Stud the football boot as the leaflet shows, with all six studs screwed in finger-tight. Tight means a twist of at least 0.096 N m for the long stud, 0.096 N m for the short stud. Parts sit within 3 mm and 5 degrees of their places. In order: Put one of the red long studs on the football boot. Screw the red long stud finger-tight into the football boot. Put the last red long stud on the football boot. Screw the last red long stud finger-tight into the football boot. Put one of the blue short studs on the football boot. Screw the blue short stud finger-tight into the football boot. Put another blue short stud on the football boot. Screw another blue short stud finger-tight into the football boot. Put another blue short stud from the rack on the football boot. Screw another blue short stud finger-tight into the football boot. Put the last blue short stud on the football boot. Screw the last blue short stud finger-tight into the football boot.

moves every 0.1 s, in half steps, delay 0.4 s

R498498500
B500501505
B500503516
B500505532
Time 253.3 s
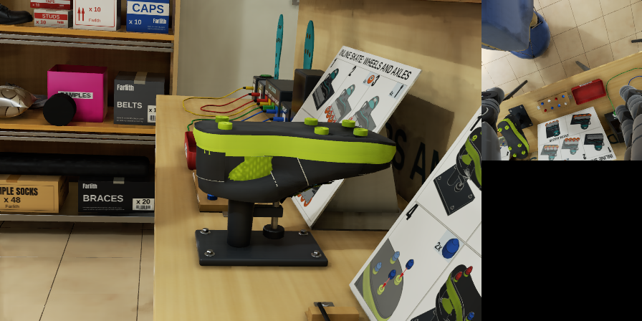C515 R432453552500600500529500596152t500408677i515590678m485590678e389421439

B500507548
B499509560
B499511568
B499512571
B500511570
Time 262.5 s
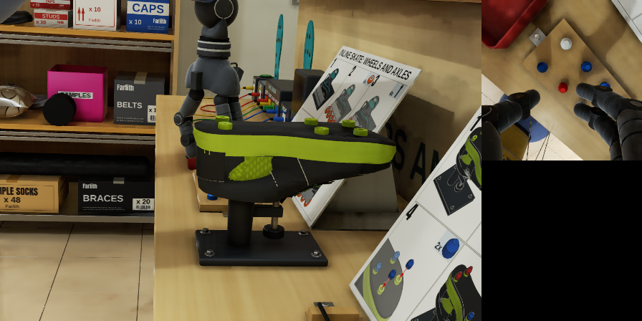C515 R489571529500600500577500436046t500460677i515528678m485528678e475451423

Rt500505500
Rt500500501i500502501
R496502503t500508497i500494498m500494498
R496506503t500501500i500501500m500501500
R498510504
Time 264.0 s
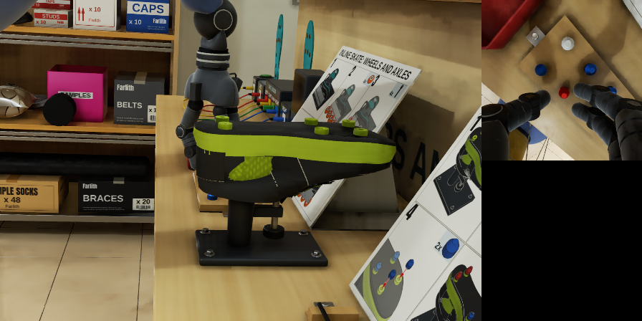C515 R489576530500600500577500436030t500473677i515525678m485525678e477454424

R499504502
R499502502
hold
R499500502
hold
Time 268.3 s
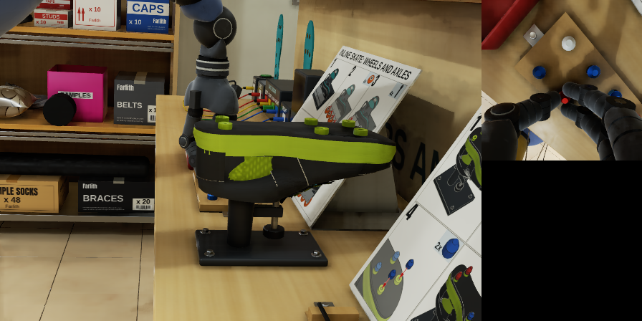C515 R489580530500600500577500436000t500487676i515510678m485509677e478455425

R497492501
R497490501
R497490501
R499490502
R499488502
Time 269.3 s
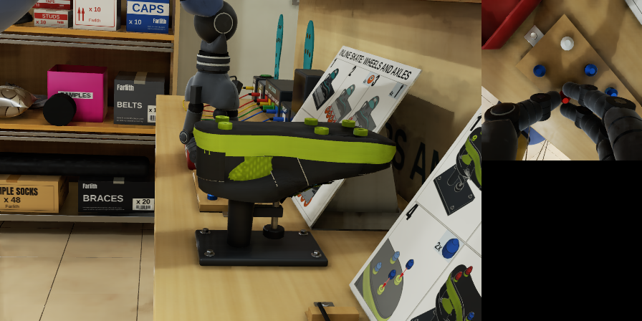C515 R489577529500600500577500436000t500488676i515510678m485509677e477454424

R499488502
R497490501
R497492501
hold
hold
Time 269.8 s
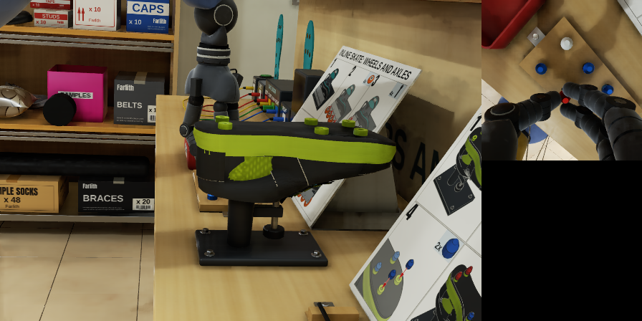C515 R489574529500600500577500436000t500488676i515510678m485509677e476452423

hold
R497494501
R497486501
R497474501
R498464499498500499500
R500454496
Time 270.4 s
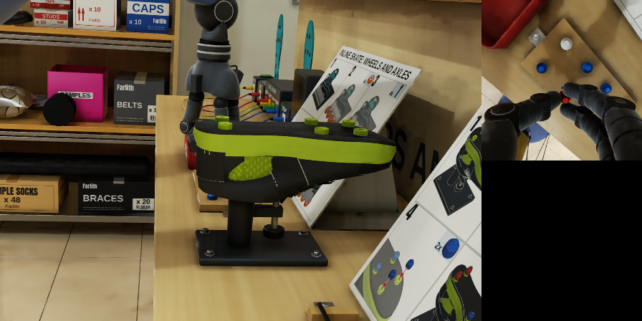C515 R489572529500600500577500436000t500488676i515510678m485509677e475452423

R499446493498500499500
R500436487
R501430480499500497500
R502424474e455462478
R501422471496500498500
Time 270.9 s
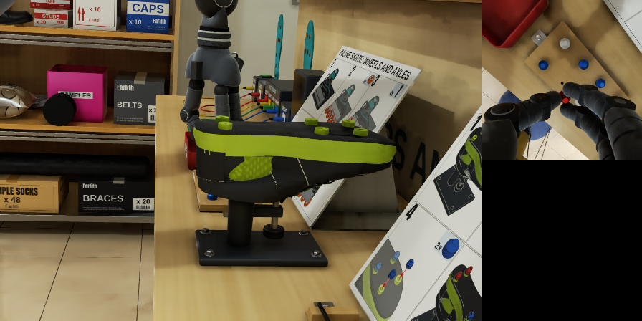C515 R489565529500600500577500436000t500488676i515510678m485509677e472448422

R501420462
R502422452496500498500
R504424442
R505428436
R503436432496500498500
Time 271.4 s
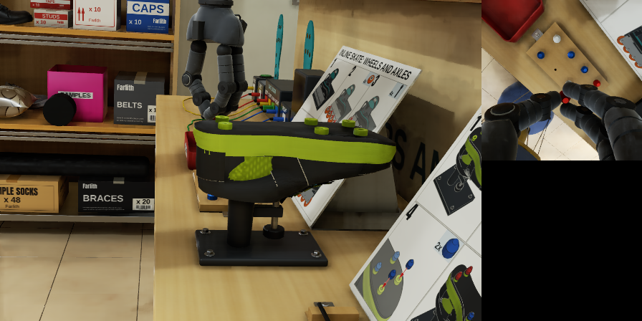C515 R490547523502600499577498436000t500488676i515510678m485509677e461439415

R501444427
R503450423496500498500
R505458418496500498500e451484446
R504468415
R503478414496500498500
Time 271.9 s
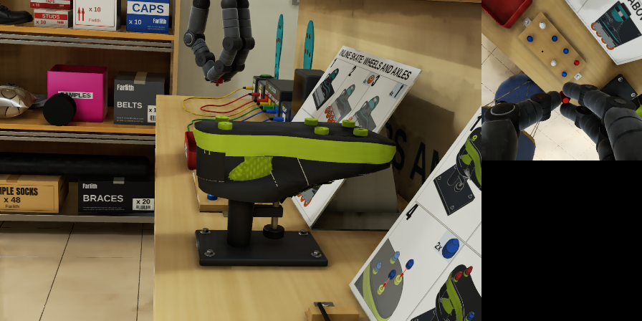C515 R491528507503600498577496436000t500488676i515510678m485508677e449431402

R504486419496500498500
R504492424
R503498436496500498500
R501502445e480502463
R500506455496500498500
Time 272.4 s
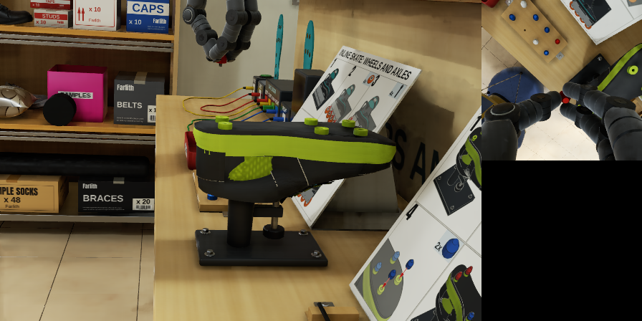C515 R493519485505600497577495436000t500488676i515510678m485508677e437428386

R498506463
R498504477
R500502487
R498502495
hold
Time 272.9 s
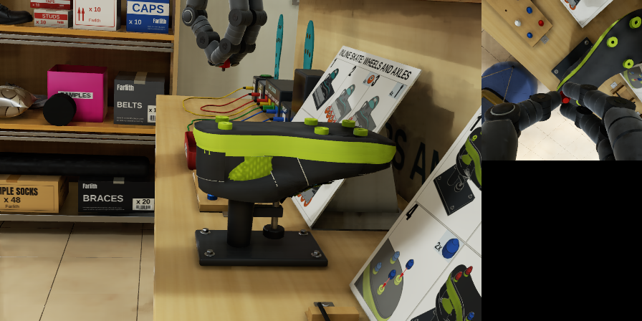C515 R494519467506600496577493436000t500488676i515510678m485508677e432429374

R496498503
hold
hold
hold
R499502502
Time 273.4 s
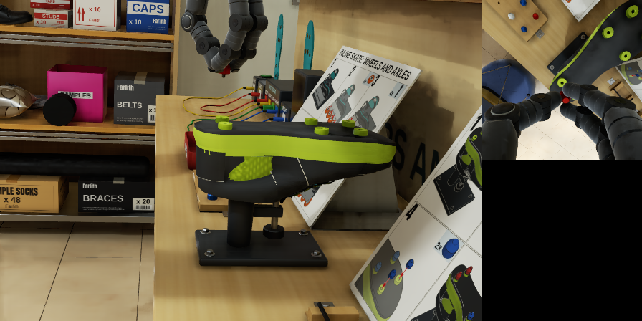C515 R494520463506600495577492436000t500488676i515510678m485508677e431430371

R499506502
R499514502
R499518502499500497500
R499522502
R497526501
R497528501501500498500
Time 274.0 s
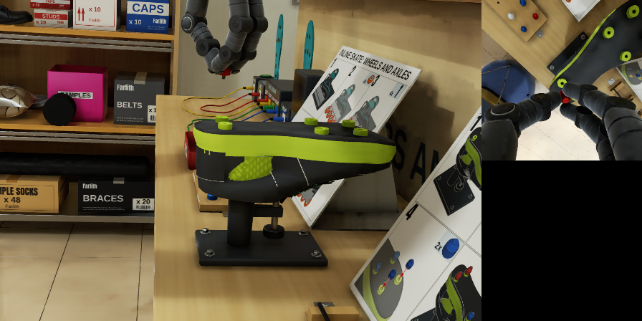C515 R494521464506600495577492436000t500488676i515510678m485508677e432431371

R498526499
R498524499t500504499i500496499m500499500e509510491
R497522501
R499516502
R499508502501500498500
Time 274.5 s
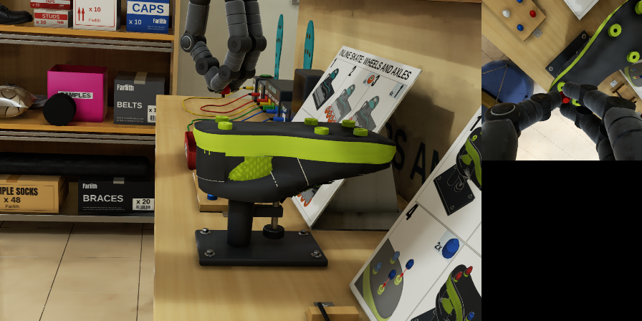C515 R495528463507600494577491436000t500488676i515510678m485508677e435433369

R497504501
hold
hold
hold
hold
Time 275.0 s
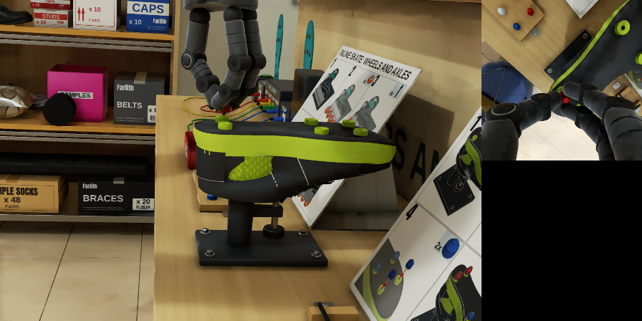C515 R495533463508600495576490436000t500488676i515511678m485509678e437435368

R498498504
hold
R496498504
R496498503
hold
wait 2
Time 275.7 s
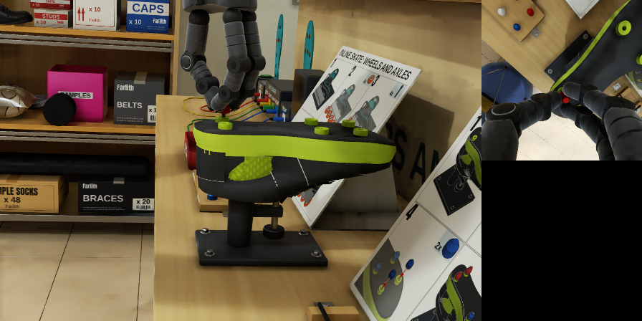C515 R495533463508600495577490436000t500488676i515511678m485509678e437435368

R496500503
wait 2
R499500502t500504498m500498499
hold
R497498501t500504499
hold
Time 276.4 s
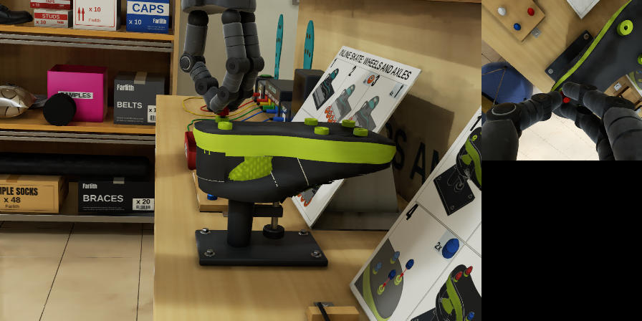C515 R494534463508600495577490436000t500489676i515510678m485509678e438435368

hold
R499498502
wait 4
R498498504498500499500
hold
hold
R499498502
hold
hold
hold
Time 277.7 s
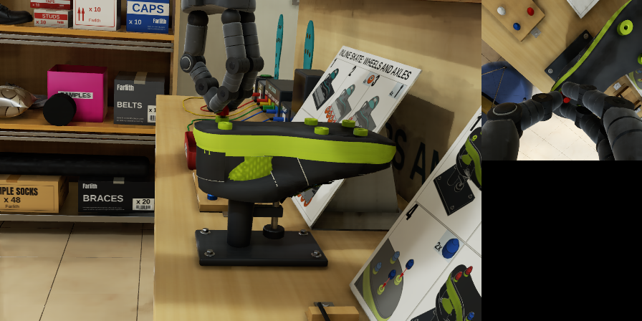C515 R494534464508599494576490436000t500490676i515509678m485509677e438435369

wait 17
R499498502500506500500
R499498502503518499500
R499498502503528499500
R497498501502532496500
R496498503502532496500
R499498502504532497500
R499498502503532499500
R497498501501532498500
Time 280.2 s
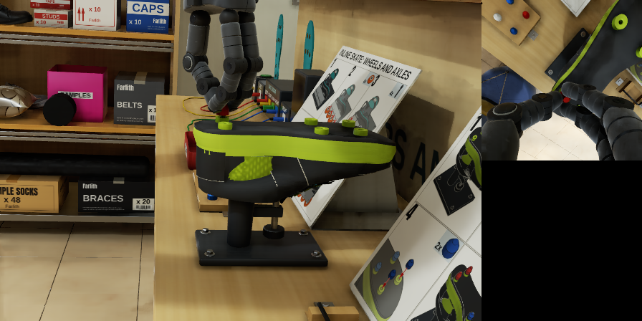C515 R495534463508600495569491428000t500490676i515508678m485509677e439436368

R498498504501532498500
R498498504504532497500
R499498502504532497500i500497499m500497500
R499498502503530499500i500498499m500498500
R499498502501530498500i500498499
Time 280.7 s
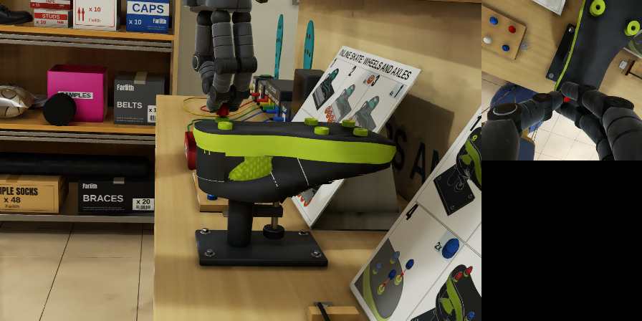C515 R495534464508599494545491411000t500490676i515508678m485508677e441437368

R499500502501532498500m500498499
R499500502501532498500t500504498i500498499
R499498502503532499500
R499498502504532497500
R499498502504532497500
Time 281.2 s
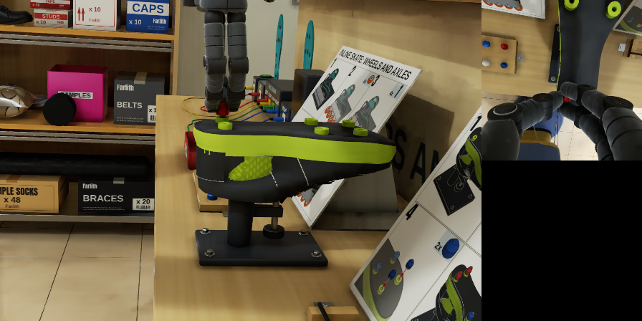C515 R495534464508600495518493402000t500490676i515507677m485508677e443438367

R499498502501524498500
R497498501500512500500
hold
R497498501
hold
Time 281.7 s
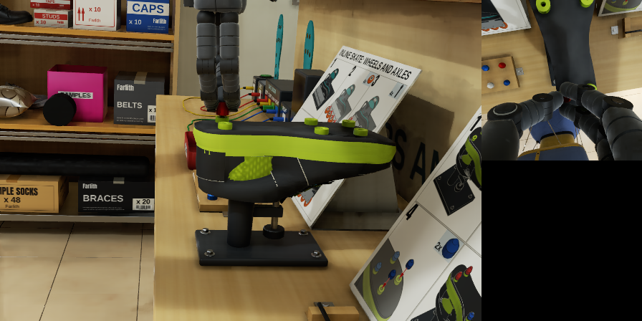C515 R496534464508600495488496401000t500491676i515507677m485507677e445440367

R497498501501514498500
R499498502504546497500
R500498500506572496500
R500498500507580495500
R500498500505580494500
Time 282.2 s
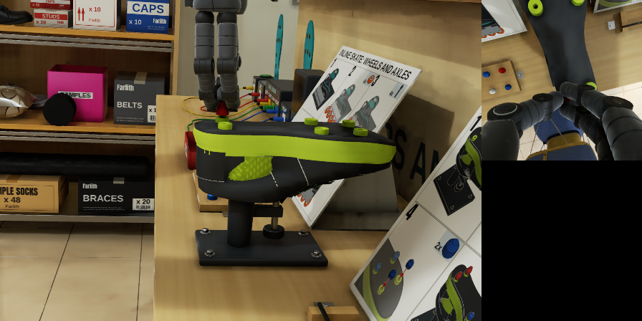C515 R496534464508600494482496402000t500491676i515507677m485507677e445440367

R500498500504582496500
R500498500506582496500
R498498499507582495500
R496498498507582495500
R496498498506580496500
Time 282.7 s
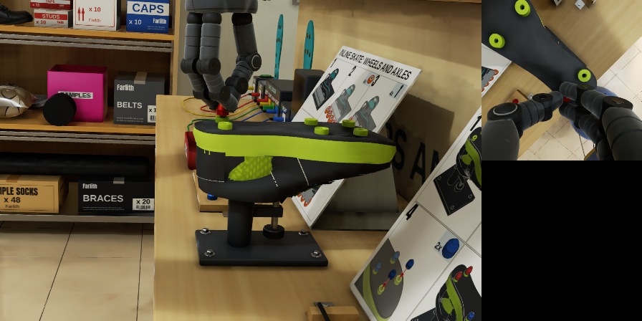C515 R496534463509599494426502432000t500490676i515506677m485507677e449443366

R496498498506580496500
R496498498507580495500
R496498500507582495500
R496498500506582496500
R496498500506580496500
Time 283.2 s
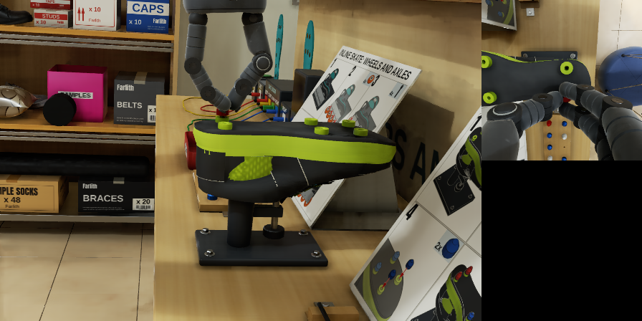C515 R497534462508600494400508500000t500490676i515506677m485507677e453447364

R496498500507580495500
R494500499507580495500
R494500499507582495500
R495500502507582495500
R493498501506580496500
